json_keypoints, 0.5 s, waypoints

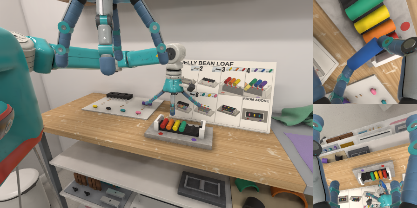R 355 -3 327, 0 0 -100, 0 100 0, 126, tips 0 -73 123, 72 0 123, 0 72 123, -72 0 123. L 526 318 98, -1 0 -100, -25 -97 0, 51, tips 0 32 123, 103 0 101, 0 -33 123, -104 0 100. Base. Camera 381 -248 348, 13 92 -37, 99 -14 -1
{"right": {"points": [354.7, -2.8, 446.8, 354.6, -75.8, 326.8, 354.5, 70.3, 326.8], "thumb": [0.0, -72.6, 123.2], "index": [72.4, 0.0, 123.3], "middle": [0.0, 72.4, 123.3], "ring": [-72.4, 0.0, 123.3]}, "left": {"points": [526.6, 317.5, 217.9, 517.1, 282.9, 98.0, 534.6, 352.1, 97.9], "thumb": [0.0, 32.2, 122.9], "index": [103.5, 0.0, 100.9], "middle": [0.0, -32.6, 123.3], "ring": [-104.0, 0.0, 100.2]}, "base": [0.0, 0.0, 0.000]}

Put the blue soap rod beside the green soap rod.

{"right": {"points": [354.1, -2.9, 446.8, 353.9, -75.9, 326.8, 353.9, 70.2, 326.8]}, "left": {"points": [579.4, 257.0, 209.9, 566.7, 231.9, 89.9, 592.7, 282.2, 90.0], "thumb": [0.0, 24.5, 120.9], "index": [103.9, 0.0, 100.6], "middle": [0.0, -21.1, 120.4], "ring": [-105.7, 0.0, 98.4]}, "base": [0.2, 0.1, 0.000]}
